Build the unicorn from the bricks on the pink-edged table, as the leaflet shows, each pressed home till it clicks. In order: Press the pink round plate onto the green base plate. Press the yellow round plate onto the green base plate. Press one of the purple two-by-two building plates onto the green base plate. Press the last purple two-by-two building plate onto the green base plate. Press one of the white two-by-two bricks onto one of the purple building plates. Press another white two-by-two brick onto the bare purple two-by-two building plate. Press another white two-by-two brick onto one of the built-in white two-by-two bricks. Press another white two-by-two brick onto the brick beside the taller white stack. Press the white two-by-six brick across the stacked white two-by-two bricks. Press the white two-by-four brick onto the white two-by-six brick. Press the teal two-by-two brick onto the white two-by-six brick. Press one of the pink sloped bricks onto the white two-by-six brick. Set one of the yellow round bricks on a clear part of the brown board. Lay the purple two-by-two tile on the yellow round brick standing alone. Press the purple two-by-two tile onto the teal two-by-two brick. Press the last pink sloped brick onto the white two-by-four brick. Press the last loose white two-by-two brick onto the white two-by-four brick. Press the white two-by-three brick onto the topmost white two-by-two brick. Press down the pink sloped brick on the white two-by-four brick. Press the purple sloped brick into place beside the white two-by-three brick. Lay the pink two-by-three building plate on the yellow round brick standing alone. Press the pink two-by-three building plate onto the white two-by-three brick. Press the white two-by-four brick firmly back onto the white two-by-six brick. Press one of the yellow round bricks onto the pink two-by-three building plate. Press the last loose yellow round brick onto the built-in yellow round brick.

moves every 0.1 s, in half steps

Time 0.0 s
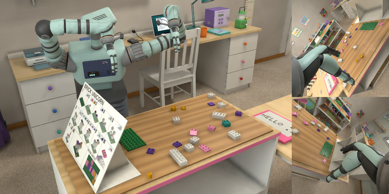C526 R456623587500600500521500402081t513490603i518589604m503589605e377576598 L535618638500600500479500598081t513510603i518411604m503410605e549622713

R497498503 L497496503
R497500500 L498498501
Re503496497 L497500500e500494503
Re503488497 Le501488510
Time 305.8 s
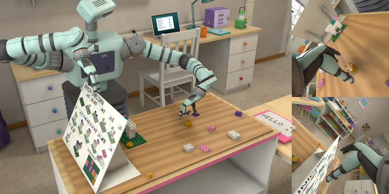C526 R444615509501600498546497411081t513490603i518589604m503589605e357579527 L545681562499600496589502546055t512506605i515415605m505462575e553639642

Lm500502494
Lm500500495
L498496501500498500500t500497501i500503501
L501494507500492500500t500492501i500508500
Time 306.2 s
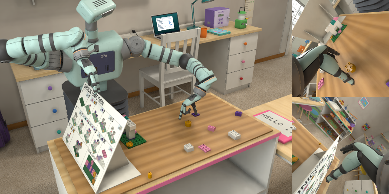C526 R444615509501600498546497411081t513490603i518589604m503589605e357579527 L546681562499600496589502546059t512510604i513413604m505464563e553639643

L504494515500482500500t500490497i500512494
L511492522500468500500t500488490i500512489
L513492528500458500500t500489487i500510487
L512492529501452502500t501490489i501509492
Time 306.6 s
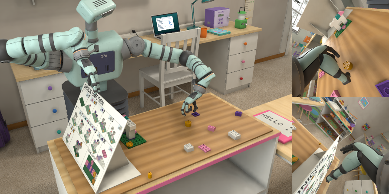C526 R444615509502600498546497411081t513490603i518589604m503589605e357579527 L548680566500600497576502565036t513495597i513429595m505463563e553637652

L512492527501448502500t500497498i500499500
L512492524500448500500t500497499i500501500m500500498
L511494525500448500500t500498498i500502498m500500499
L511494525498448501500t500497497i500502497
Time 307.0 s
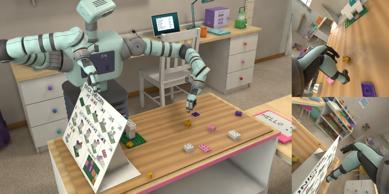C526 R444615509502600498546497411081t513490603i518589604m503589605e357579527 L551679571501600497549502587030t513490593i513432593m505463562e553630664

L511494525500448503500i500502499m500500501
L511496525501448502500i500501500
L511496522500450500500t500497500i500504500m500500499
L509496524500450500500t500499500i500501500m500500501
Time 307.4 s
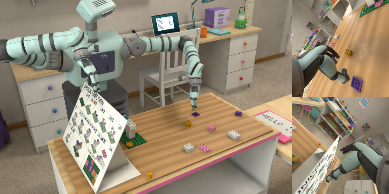C526 R444615509501600498546497411081t513490603i518589604m503589605e357579527 L554679577501600498506502600025t513487590i513435591m505463562e553620672

L511496525501448502500t500498500i500503500m500500499
L512496527500448500500i500499500m500500501
L513498528500448500500i500502500m500500499
L513502528498454501500i500499500m500500501
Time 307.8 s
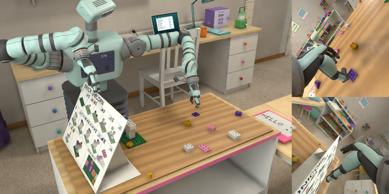C526 R444615509501600498546497411081t513490603i518589604m503589605e357579527 L556679581501600499472502596023t513485590i513436591m505463562e551613676

L512504527500462500500
L508504519500474500500
L505506512500486500500
L501504507
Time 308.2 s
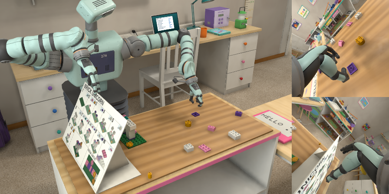C526 R444615509501600498546497411081t513490603i518589604m503589605e357579527 L559681586501600498449502586023t513485590i513436591m505463563e551612677

hold
hold
L497506503
L497520503
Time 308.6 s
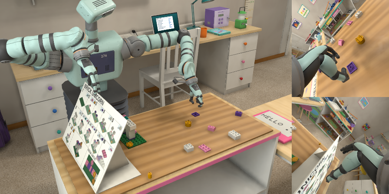C526 R444615509502600498546497411081t513490603i518589604m503589605e357579527 L559682586501600498449502586023t513485590i513436591m505463563e551613677

L498536504
L500548506500502500500
L500546506
L498538504
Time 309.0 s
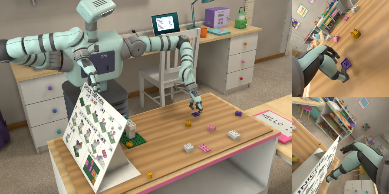C526 R444615509501600498546497411081t513490603i518589604m503589605e357579527 L559692587501600499449502586023t513485590i513436591m505463563e550623678

L498526501500500500500
L497514503
L498504501
hold
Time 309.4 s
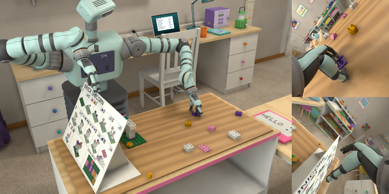C526 R444615509502600498546497411081t513490603i518589604m503589605e357579527 L559696587501600498449502586023t513485590i513436591m505463563e550627678

Lt501501501
hold
Lt501498501i500502501
Lt501496500i501505500
hold
Li501505500
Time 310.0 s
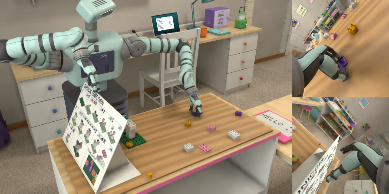C526 R444615509502600498546497411081t513490603i518589604m503589605e357579527 L559696587501600498449502586019t514483590i514439591m505463563e550627678

Li500504501
Lt500501500i500501500m500500499
Lt500499500i500502500m500500497
L498496501
L498490501t500497500i500503500m500500497
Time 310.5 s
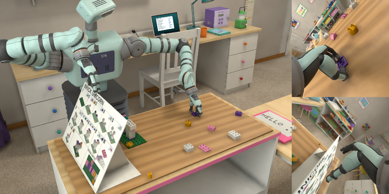C526 R444615509502600498546497411081t513490603i518589604m503589605e357579527 L559696587501600499449502586018t514482590i514441591m505463560e550627678

L498484501m500500497
L498480501
L495476497t500497499i500504499m500500497
L488472486
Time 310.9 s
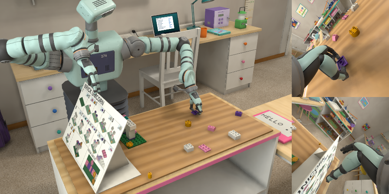C526 R444615509501600498546497411081t513490603i518589604m503589605e357579527 L559693586501600499449502586017t514481590i514441592m505463557e550624678

L479468463500502500500
L470468442500504500500
L462478430500506500500
L459490427
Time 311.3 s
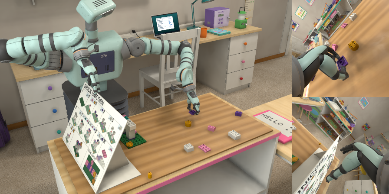C526 R444615509501600498546497411081t513490603i518589604m503589605e357579527 L553687575501600499452501587016t514481590i514441592m505463556e552631669

L462496433500504500500
L466500445
L476502462
L488504479497502500500
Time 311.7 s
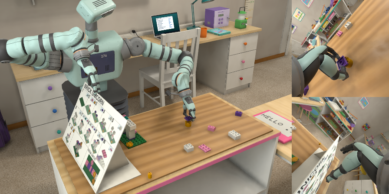C526 R444615509501600498546497411081t513490603i518589604m503589605e357579527 L547688563500600499453501588016t514481590i514441592m505463556e552640657

L494506492
L497506500
L498504501
hold
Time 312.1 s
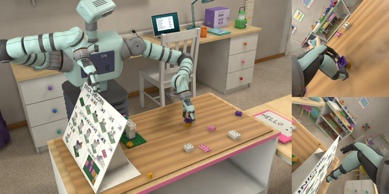C526 R444615509502600498546497411081t513490603i518589604m503589605e357579527 L546690561500600498454502589016t514481590i514441592m505463556e551642656

hold
hold
L501496502t500494499i501508497
L504498502t500493498
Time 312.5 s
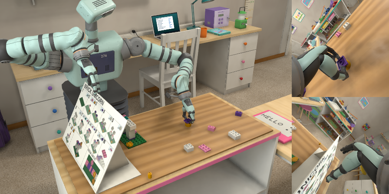C526 R444615509502600498546497411081t513490603i518589604m503589605e357579527 L546690561500600498454502589016t514481590i514441592m505463556e551642656

Lt500498499i500503499
Lt500501500i500499500
Lt500502500i500498500
Lt500503500i500498500
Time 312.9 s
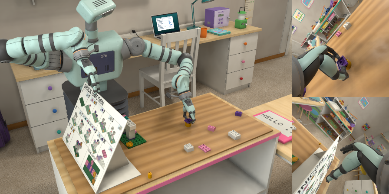C526 R444615509502600498546497411081t513490603i518589604m503589605e357579527 L547690561500600498454502589017t514482591i514440592m505463556e551642656

Lt500503500i500497500
Lt499505500i499494500m500500501
Lm500500503
Lm500500505
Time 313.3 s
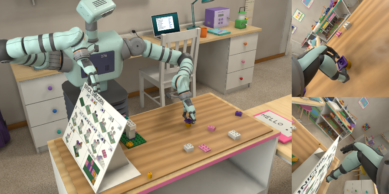C526 R444615509501600498546497411081t513490603i518589604m503589605e357579527 L547690561500600498454502589025t513487591i513435592m505463557e551642656

Lt500501500
Lm500500503
L498496501m500500502
L498492501
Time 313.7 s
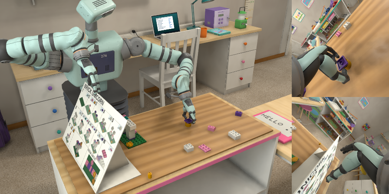C526 R444615509502600498546497411081t513490603i518589604m503589605e357579527 L547690561500600498454502589027t513488591i513434592m505463562e551642656

L498482501
L498474501
L497464503
L497456503
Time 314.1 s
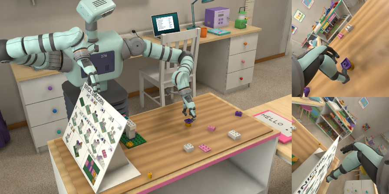C526 R444615509501600498546497411081t513490603i518589604m503589605e357579527 L547684561501600498454502589027t513488591i513434592m505463562e552639656

L498460501
L498472501
L498484501
hold
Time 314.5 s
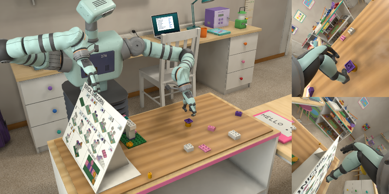C526 R444615509502600498546497411081t513490603i518589604m503589605e357579527 L547679561500600498454502589027t513488591i513433592m505463562e553636656

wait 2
Lt500500501i500499501
Lt501504506i499494507
Lt502511512i499486512
Lt500518512i500483511
Lt499517506i501488505
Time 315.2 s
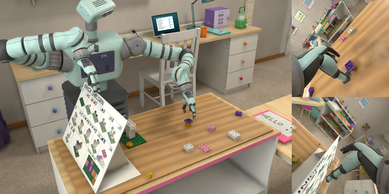C526 R444615509502600498546497411081t513490603i518589604m503589605e357579527 L547679561500600498454502589045t514498602i512418604m505463562e553636656

Lt500511501
Lt500505499i501497499
Lt499503500
hold
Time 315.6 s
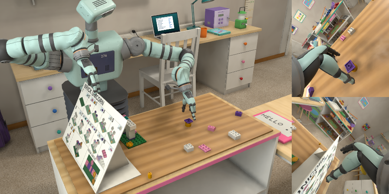C526 R444615509502600498546497411081t513490603i518589604m503589605e357579527 L547679561500600498454502589058t513510603i513414605m505463562e553636656

hold
hold
L501498502496500514500t500495502i499505501
L503502503491500526500t500489502i499511501
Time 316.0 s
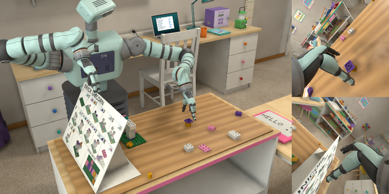C526 R444615509502600498546497411081t513490603i518589604m503589605e357579527 L547679561496600497454501589058t512509604i513415605m505463562e553636657

L503502503488500529500t500488501i500512500
L503502503486500530500t500489500
L503502503485500531500t500491499i500507499
L503502503483500530500t500491500i500504500
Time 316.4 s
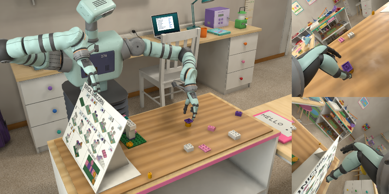C526 R444615509502600498546497411081t513490603i518589604m503589605e357579527 L547681561473596487454499589037t513495605i513428605m505463562e553636662

L503504503483500530500t500496500i500505500
L503504503483500530500t500497500e490526516
L503504503483500530500i500504500
L503504503483500530500t501488499i501513499m500500498
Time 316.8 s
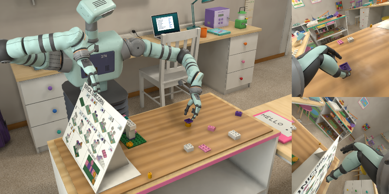C526 R444615509501600498546497411081t513490603i518589604m503589605e357579527 L547682561452585476454499589029t513490605i513433605m505463562e551640666

L503504503483500530500t500499500i500501500m500500501
L501506504485500531500i500496500m500500501
L501506504483500530500m500500501
L501506502483500530500
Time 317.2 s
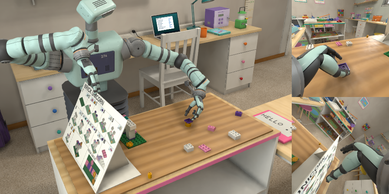C526 R444615509502600498546497411081t513490603i518589604m503589605e357579527 L547683562434568467454500589027t513488605i513434605m505463563e547649668

L500506500486500530500
L498506501486500527500
L498512501490498516500
L497516503
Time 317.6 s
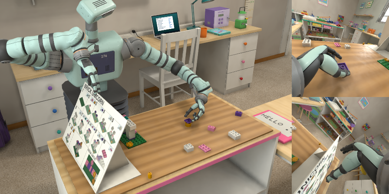C526 R444615509501600498546497411081t513490603i518589604m503589605e357579527 L547685562423551460454500589028t513489605i513432605m505463562e542658667

L497514503500500500500
L498512501
hold
hold
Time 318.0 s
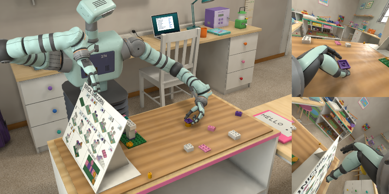C526 R444615509501600498546497411081t513490603i518589604m503589605e357579527 L547688562423550460454500589028t513489605i513432605m505463562e541660666

hold
L497500500500500500500
L497504500498500501500
L497504500
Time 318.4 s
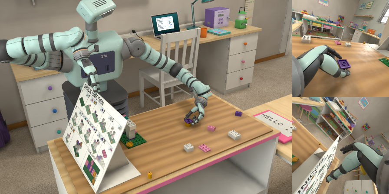C526 R444615509501600498546497411081t513490603i518589604m503589605e357579527 L547689561423550460454500589028t513489605i513432605m505463562e540661666

L497502500
hold
L497498503
hold
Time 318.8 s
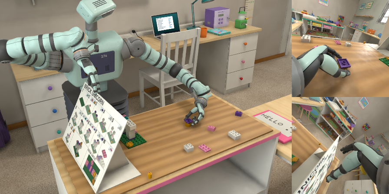C526 R444615509501600498546497411081t513490603i518589604m503589605e357579527 L547690561423550460454500589028t513489605i513432605m505463562e540661666

hold
L498492501
L500488500
L501490502
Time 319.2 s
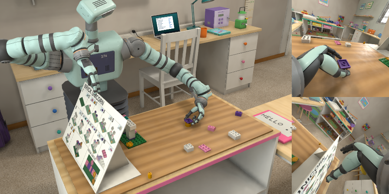C526 R444615509501600498546497411081t513490603i518589604m503589605e357579527 L547689561423550460454500589028t513489605i513432605m505463562e540661666

L500492503
hold
hold
L497496500t500496500i500503500
Lt500491500i500508500
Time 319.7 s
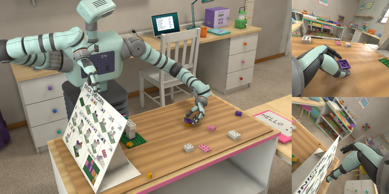C526 R444615509501600498546497411081t513490603i518589604m503589605e357579527 L547688562423550460454500589027t513488605i513433605m505463562e540661666

Lt500488500i500512500
Lt500497500i500502500
Lt500495499i500505499m500500498
Lm500500497
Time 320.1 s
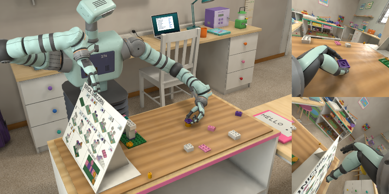C526 R444615509501600498546497411081t513490603i518589604m503589605e357579527 L547688561423550460454500589016t512481605i513440605m505463561e540661666

Lt500493499i500507499
Lm500500497
Lt501494499i501506499
Lm500500497
hold
L498492501
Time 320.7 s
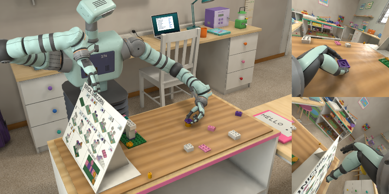C526 R444615509501600498546497411081t513490603i518589604m503589605e357579527 L547688561423550460454500589016t513480605i513440605m505463556e540661666

L498486501
L497480503
L497478503
L498480501
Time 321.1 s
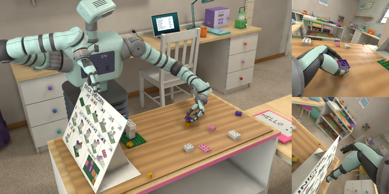C526 R444615509501600498546497411081t513490603i518589604m503589605e357579527 L547685562423550460454500589016t513480605i513440605m505463556e541659667

L498482501
L497486500
hold
hold
L498496501
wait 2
